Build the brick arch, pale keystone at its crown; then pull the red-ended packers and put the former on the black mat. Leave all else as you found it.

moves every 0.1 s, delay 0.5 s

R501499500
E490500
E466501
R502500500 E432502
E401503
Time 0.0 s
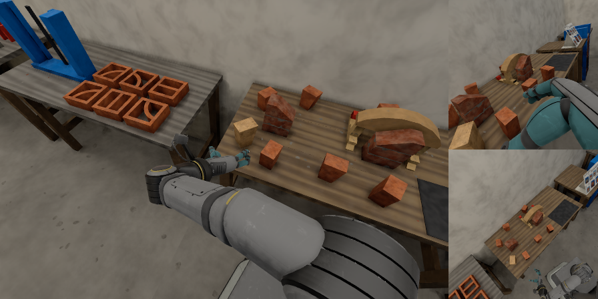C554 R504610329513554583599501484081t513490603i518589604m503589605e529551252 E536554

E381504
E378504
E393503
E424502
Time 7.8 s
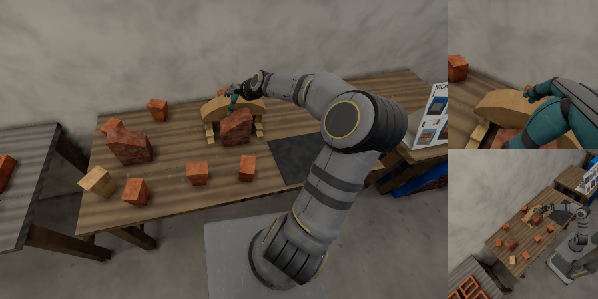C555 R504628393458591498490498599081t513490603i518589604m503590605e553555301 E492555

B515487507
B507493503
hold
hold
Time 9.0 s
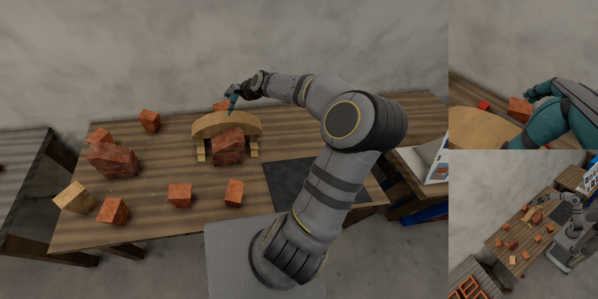C555 R504628393458591498490498599081t513490603i518589604m503590605e553555301 E492555

R496529499t500496499
R497519499i500503499
Ri500504499
hold
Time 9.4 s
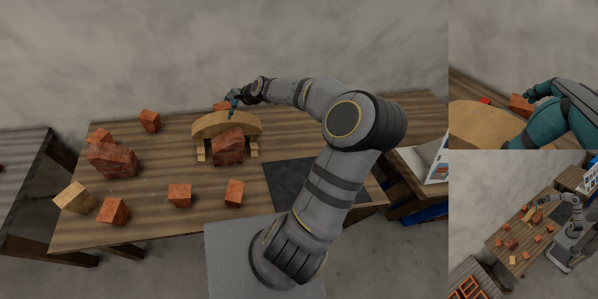C555 R505635392457590498490498599080t513494605i518586605m503587606e555557303 E492555

hold
hold
Rt500505501i500498501m500497500
Rt500510501i500492501m500492500
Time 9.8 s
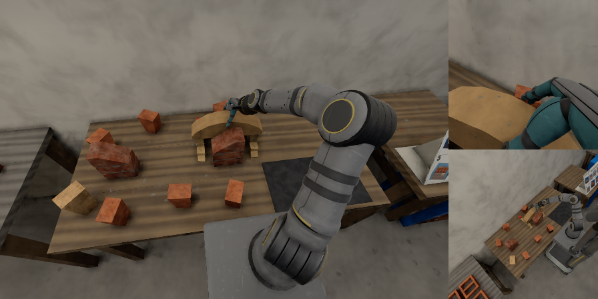C555 R503644391458591498490498599081t513491604i518584606m503588605e555560307 E492555

Rt500513500i500489500m500488500
Rt500511500i500490500m500488500
Rt500510500i500500499m500488500
Rt500506501i500498501m500499500
Rt501520500i500489501m500495500
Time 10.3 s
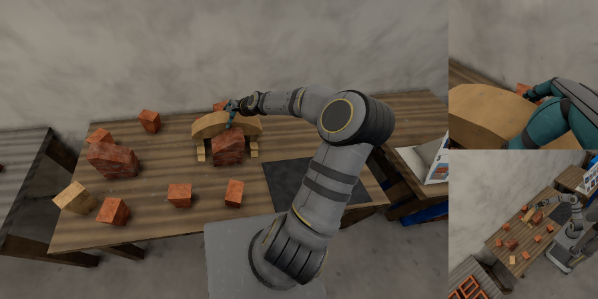C555 R503644391458591498490498599080t513494604i518586605m503586605e555560307 E492555

Rt502532496i499479500m500490499
Rt502535495i499477499m500487499
Rt502535494i499477499
Rm500486499
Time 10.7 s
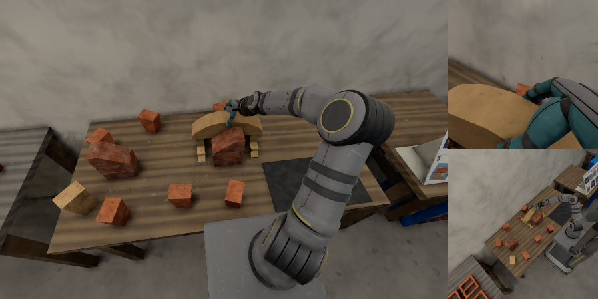C555 R503644391458591498490498599065t513501605i518579605m503578605e555560307 E492555

Ri500477499
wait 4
R501499501
hold
hold
R501489501500501500500
R501477501
R500460501501505500500
R500446500501508500500
R502432499501513500500
R506428499500516501500
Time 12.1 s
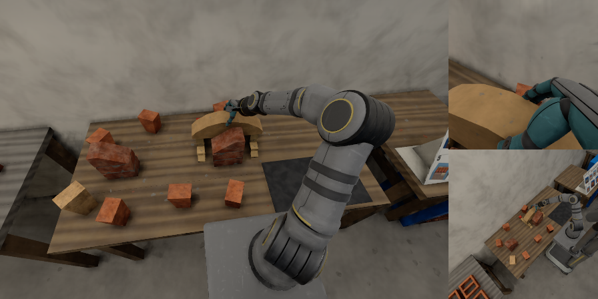C555 R503644391458591498490498599062t513503605i518578606m503578605e555560307 E492555

R520433501500520503500
R535445504500522506500
R551465508501523509500t505535494
R563483510501522511500
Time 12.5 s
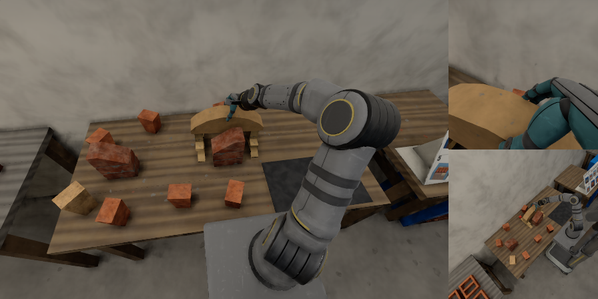C555 R503633391458591500496498600062t511504605i518578606m503579606e549553299 E492555

R569497511501522510500
R572505511501523509500
R569508511500524506500
R566509510500525503500
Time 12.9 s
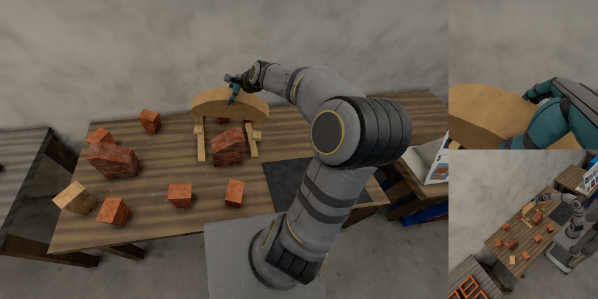C555 R510613392455589510518498598062t511504605i518578606m503579606e543547288 E492555

R560508509498526500500
R555507508498526498500
R550506508497526497500t506535494i499477498
R546505508497526495500
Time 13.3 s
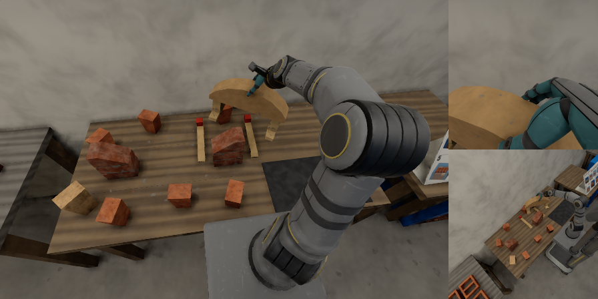C555 R531612397450583523542501591062t511504605i518578606m503578606e546547288 E492555

R543505508496526494500
R542505509496527493500
R541507511496527493500
R539511514496526493500
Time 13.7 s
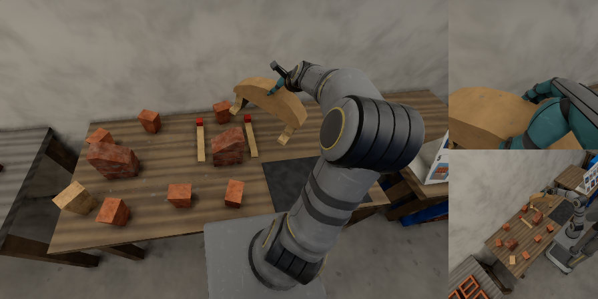C555 R551616400457584534566503575062t511504605i518578606m503579606e545549291 E492555

R536520519497526494500
R532530525497524495500
R525540529498521496500
R517547530499516498500
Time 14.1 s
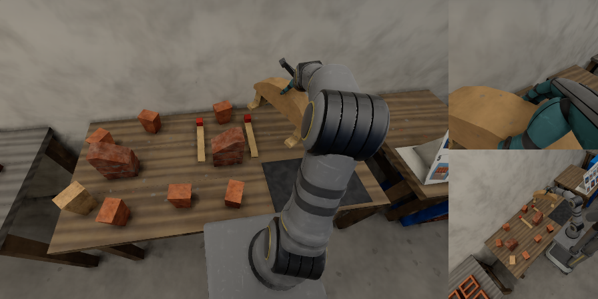C555 R566619403473587540585502552062t513503605i517578605m503578606e539552299 E492555

R509545522500511499500
R504538513
R502523505t502535494i500477499m501488498
hold
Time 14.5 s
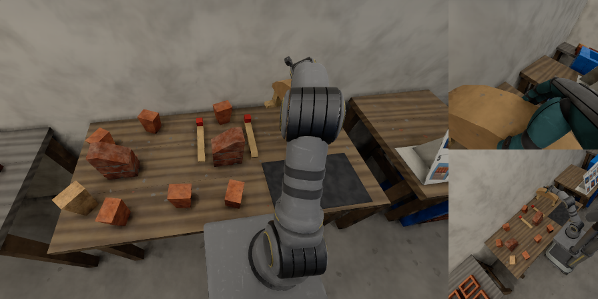C555 R577626409488590542596500529062t513503605i517578605m503578606e535558309 E492555

R500501499501500499500
hold
hold
hold
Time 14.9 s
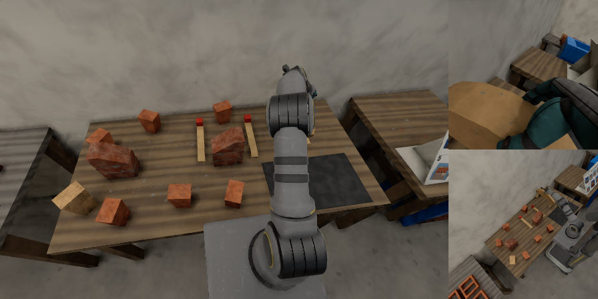C555 R581642417495591542599499514062t514503605i516577605m503578606e534574322 E492555

R499502500500499500500
R499507501499498500500
R499510501
R499509501
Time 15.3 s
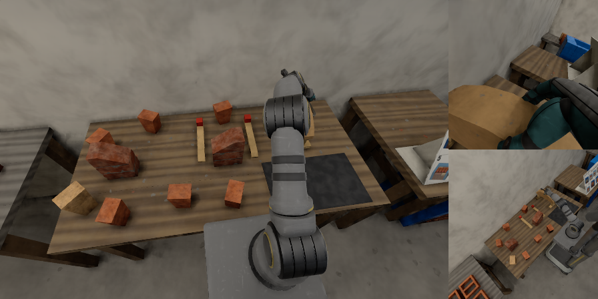C555 R582644417496590543599498514062t512503605i516578605m503578605e533574322 E492555

R499508500
R499507499
hold
hold
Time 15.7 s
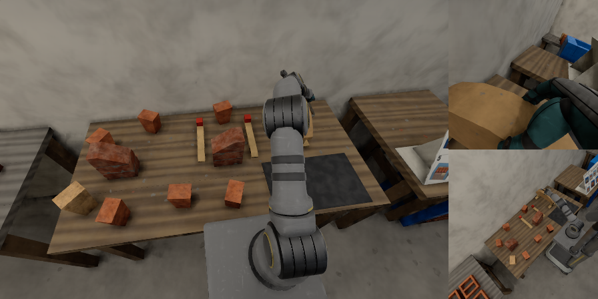C555 R581646418496591542599498515062t512503605i516578605m503578605e534576323 E492555

Rt501534494
R499506500
hold
hold
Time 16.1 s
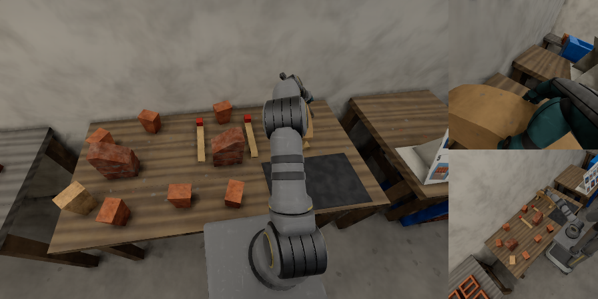C555 R581648419495590542599498516062t513504605i517578605m503578605e534577324 E492555

R499509500t500518499i500488501m500493500
R499510501t500500501i500499500m500499500
Rt500499500i500501500m500501500
R499507501t500499500i500501500m500501500
R499502499t500499500i500502500m500502500
R499497498t500498500i500502500m500502500
R498486496t500491499i500507499m500508500
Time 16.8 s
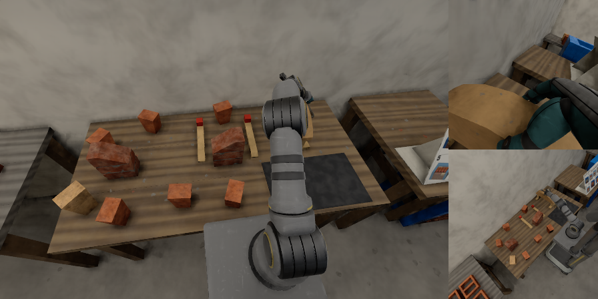C555 R581649419496590543599497516063t514503605i517579605m503579605e534577325 E492555

R494475493499500500500t499491499i500508499m500509500
R479470489495501500500m500505500e494478486
R462473486492501500500i500500501
R446479485489502500500m500498500
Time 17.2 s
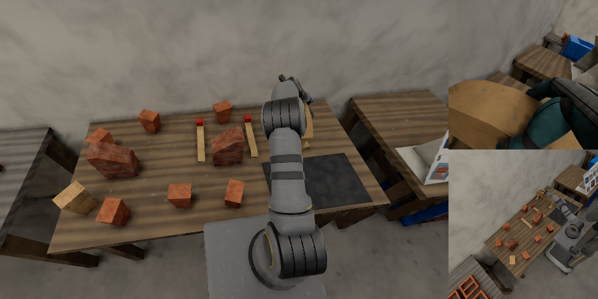C555 R581650418495591542599498516068t514501605i517582605m503581605e533578325 E492555

R438483485487502499500
R434487484486502499500
R433488484486502499500
R434489485486503500500
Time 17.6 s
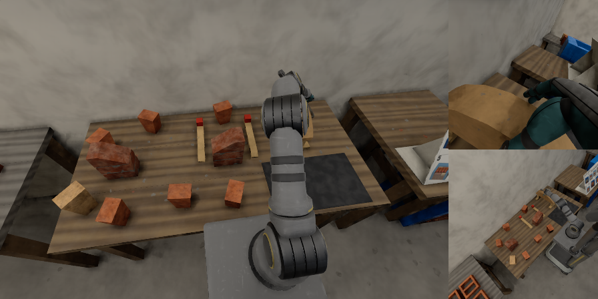C555 R575642415496592539599498515081t513492604i518590604m503589605e531572321 E492555

R437490485486503500500
R446491488488502500500
R458493490491501500500
R474496494494501500500
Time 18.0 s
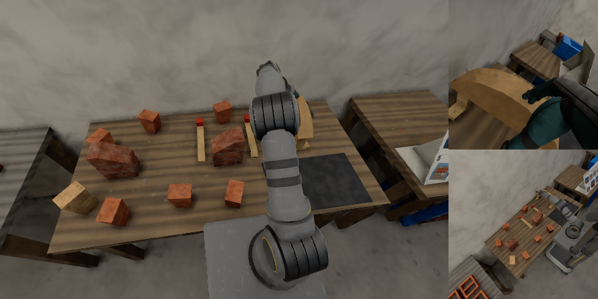C555 R555637410497597525599499513081t513492604i517586605m503588605e524569317 E492555

hold
hold
hold
hold
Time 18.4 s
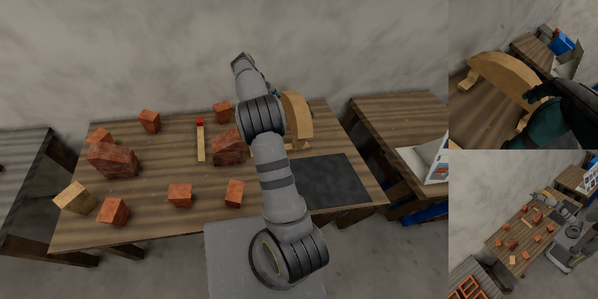C555 R537634405498599512599500511081t513492604i517586605m503588605e518571317 E492555

hold
B501503500
B502512500
B504524500
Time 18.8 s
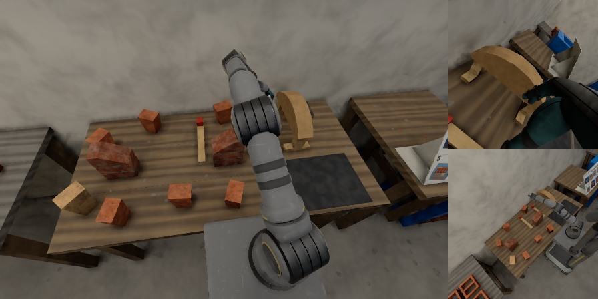C555 R534634404499600510599500510081t513492604i517586605m503588605e517572318 E492555

B506537500
B508547500
B510555500
B511560500
B511562499
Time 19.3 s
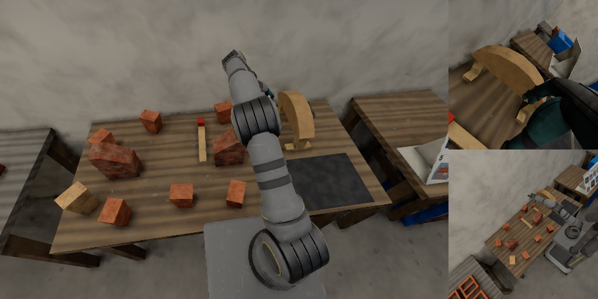C555 R533634404498600510599501510081t513492604i517586605m503588605e516572318 E492555

B510561499
B510558500
B509551500
B507542500
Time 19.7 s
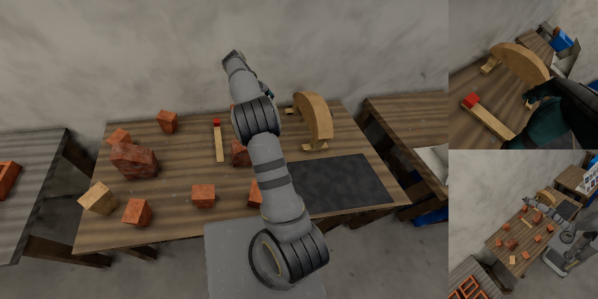C555 R534634404498600510599501510081t513492604i517586605m503588605e517572318 E492555

B505531500
B503518500
hold
hold
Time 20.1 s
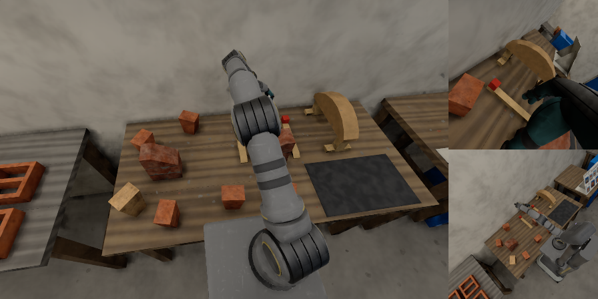C555 R534634404499600510599500510081t513492604i517586605m503588605e520572318 E492555

hold
hold
R500511500t500503501i500501500m500498500
R501525500t500509501i500495500m500492500
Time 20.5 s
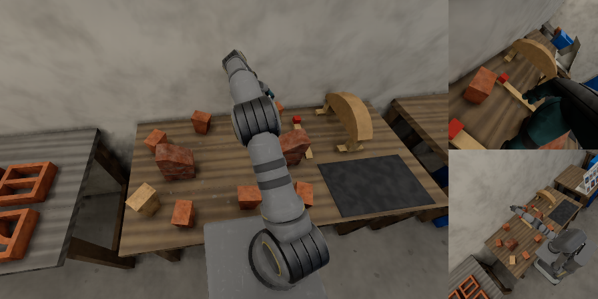C555 R534634404499600510600500510081t513492604i517586605m503588605e518572318 E492555

R500541500t500513500i500490500m500487500
R499552499t500511500i500490500m500488500
R499558499t500501500i501500500m500499500
R499561499501499500500t500513500i500491500m500494500
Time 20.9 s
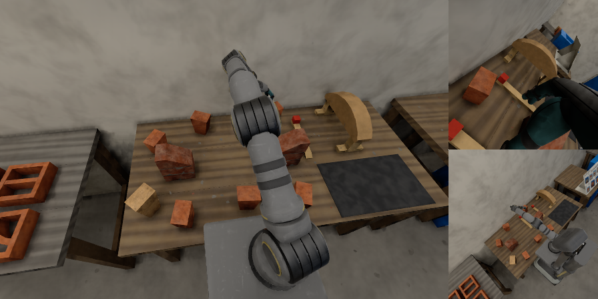C555 R534635404499600510599500510081t513492604i517586605m503587605e517572318 E492555

R500561500t500502500i500497500m500497500
R500558500t500501499i500498499
R500548500t500502499i500499499m500498500
R500537499t500498499i500500499m500501500
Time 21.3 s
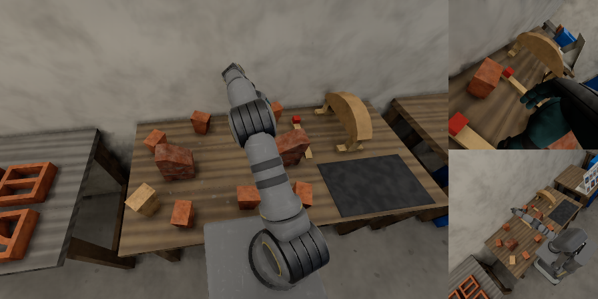C555 R533650404499600509599500510059t513504605i518576606m503575605e515578321 E492555

R500522499
Rt500497500i500501500m500501500
hold
R501500500
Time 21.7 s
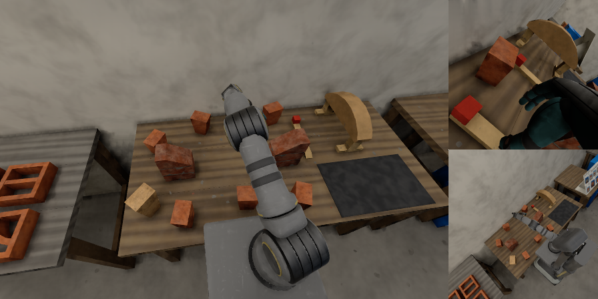C555 R533669404499599510599500511052t513507605i518573605m504572605e513587324 E492555

hold
hold
R501508500t500501500i500498500m500499500
R501517500500500499500t501510500i500493500m500497500
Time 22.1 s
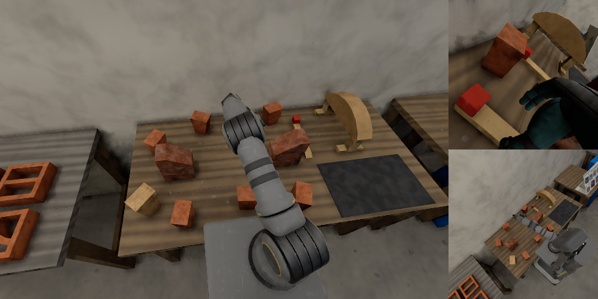C555 R533675404499599510599500511054t513506604i518573605m504573605e513590325 E492555

R501526500t500503500i500497500m500498500
R501529500t500506500i500496500m500498500
R502527499t500499500i500500501m500498500
R501523499t500499500m500498500
R501515499i500501500
hold
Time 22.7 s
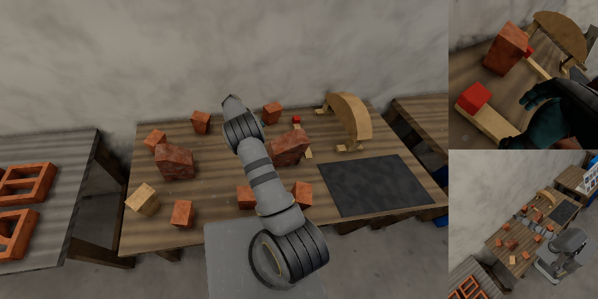C555 R533677404499599510599500511051t513508604i518571605m504572605e513591326 E492555

hold
hold
hold
hold
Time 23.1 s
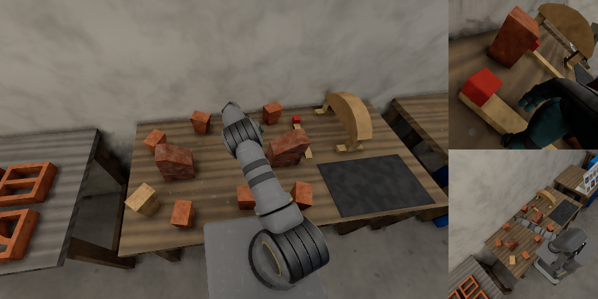C555 R534686404500599510599499511046t513511604i518568606m504569605e513599327 E492555

Rt500503500i500497500m500497500
Rt500508500i500492500m500492500
Rt500512500i500488500m500488500
Rt500511500i500488500m500488500
Rt500510500i500489500m500489500
Rt500505499i500497499m500499499
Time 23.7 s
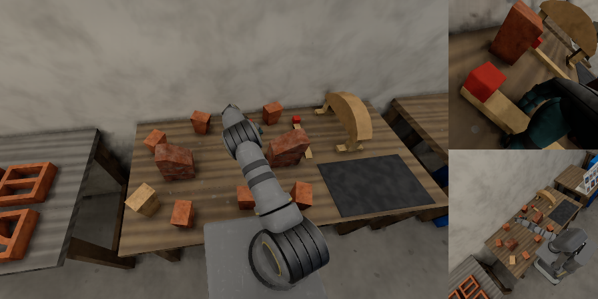C555 R534688404500599510599499511046t513510604i518569605m504569605e513599327 E492555

Rt502519494i500490496m500496497
Rt503531488i499483493m500493496
Rt503532487i499481493m500490496
Rt503532487i499478492m500487496
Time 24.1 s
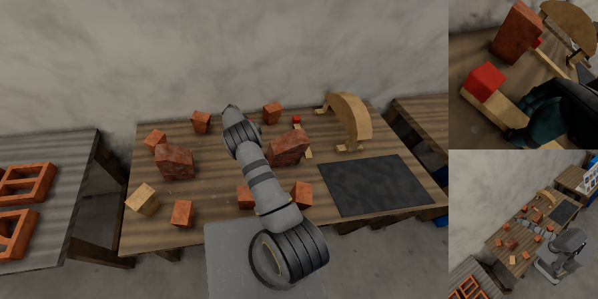C555 R534688404500599510599499511028t513518605i518558606m504558606e513599327 E492555

hold
hold
hold
R501489500
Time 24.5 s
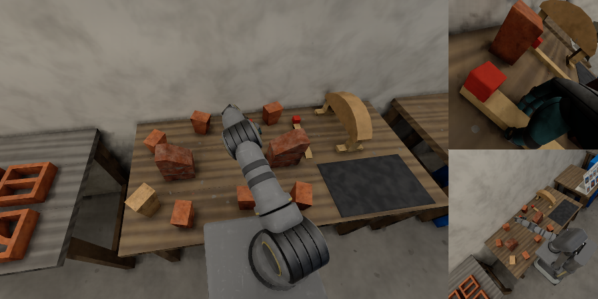C555 R534688404499599510599499511026t513520604i517559605m503559605e513599327 E492555

R500477500
R499461499501498500500
R495452498500495500500
R487454493500488500500
R479462488500481500500
R472472484500476500500
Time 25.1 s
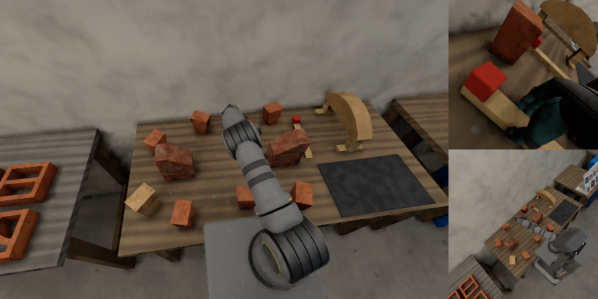C555 R534686404500599510599499511026t513520604i518558605m503559605e513597327 E492555

R470479483499474500500
R469484483499473500500
R469485483499473500500e497471477
R468486483499473500500e499473477
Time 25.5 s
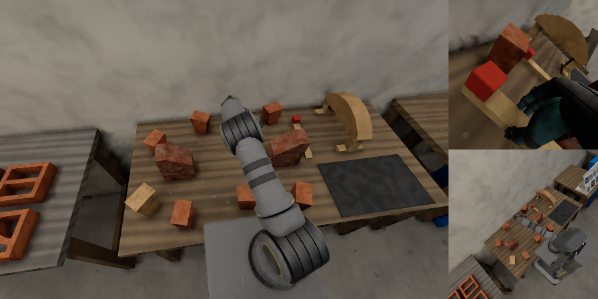C555 R531672403499599511598499519026t513520604i518558605m503559605e510584322 E492555

R468486483500473500500e500475478
R468486483500474500500e501477478
R469486483500473500500
R469486483499473500500
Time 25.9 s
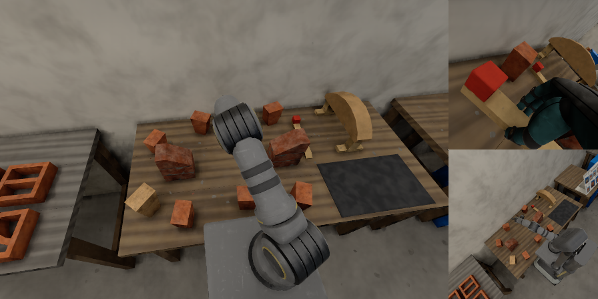C555 R523666398496599510590499543026t513520604i518558605m503559605e508575315 E492555

R469486483499473500500
R468486483500473500500
R469486483500473500500
R469486483500473500500
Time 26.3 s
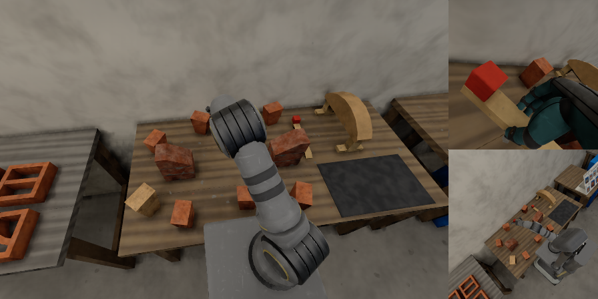C555 R511661392494599508571499571026t513520604i518558605m503559605e508565306 E492555

R469486483500473500500
R469486483500473500500
R471486482500473500500
R472486480500473500500
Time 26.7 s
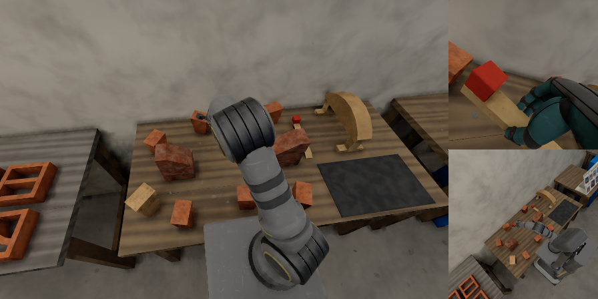C555 R500656386492600506546499589026t513520604i518558605m503559605e510559300 E492555

R473486478500473500500
R475487476500473500500
R476487475500473500500
R477487473500473500500
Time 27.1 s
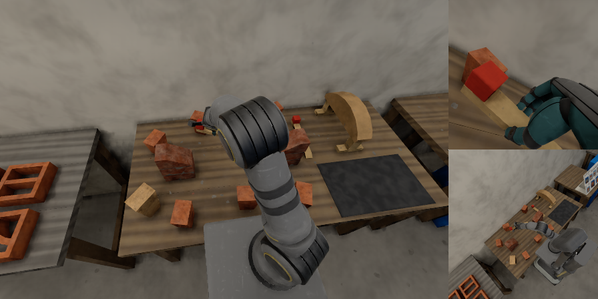C555 R490652380491600503517499599026t513520604i518558605m503559605e514555296 E492555

R478487472500473500500
R479488471500473500500
R479488470500473500500
R479488471500473500500
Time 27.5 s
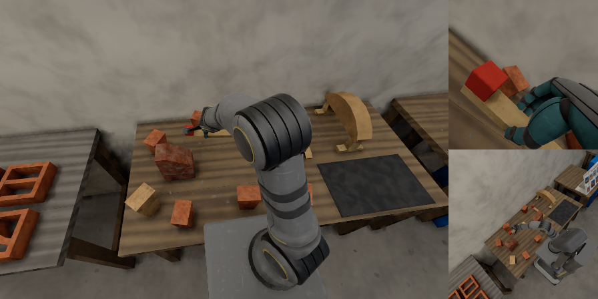C555 R481648373491600500486499599026t513520604i518558605m503559605e520551294 E492555

R478487470500473500500
R478487471499473500500
R478487471499473501500
R479487471499473501500
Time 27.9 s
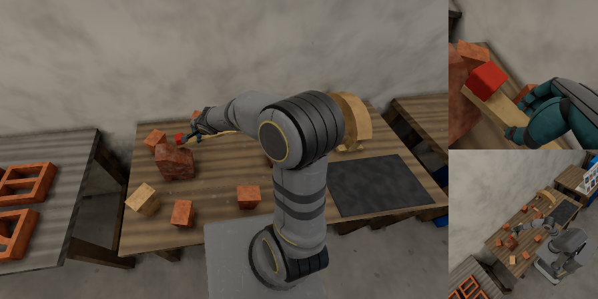C555 R474644365492600498461498592026t513520604i518558605m503559605e527549293 E492555

R479486471500473501500
R479486471500472501500e526516522
R479486471500472501500e523518524
R479486471500473501500t502532487m501487495e518520525
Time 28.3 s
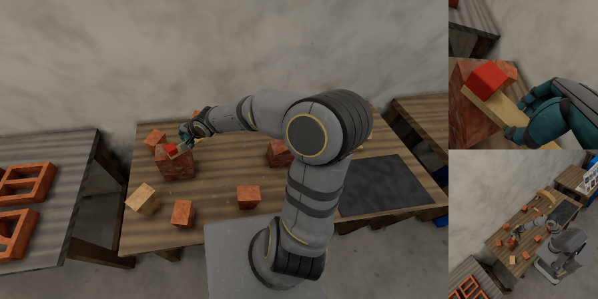C555 R467641355494600496435498576026t513520604i518558605m503559605e536549295 E492555

R479487471500473500500
R479487470500473500500
R479487470499473500500
R480487471499474500500
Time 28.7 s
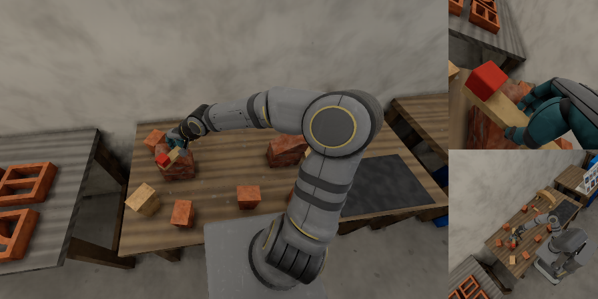C555 R459636344495600495413498549026t513520604i518558605m503559605e547554302 E492555

R480488472500475500500
R483490477500478500500
R487492482500483501500
R493495489500489501500
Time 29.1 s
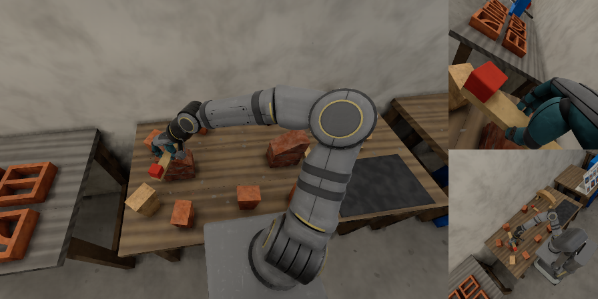C555 R453633335497600494403498524026t512520604i518558605m503559605e549559307 E492555

hold
R499499498500498500500
hold
hold
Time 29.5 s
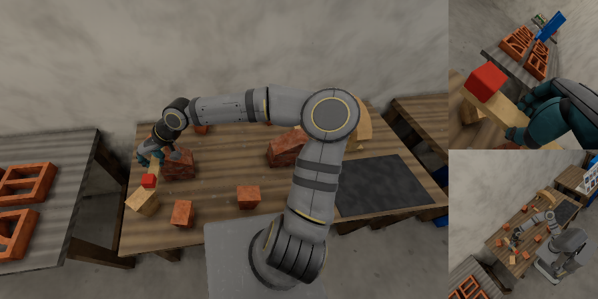C555 R447629326499600493400499496026t512520604i518558605m503559605e547564314 E492555

hold
B500497500
B498488500
B495476500
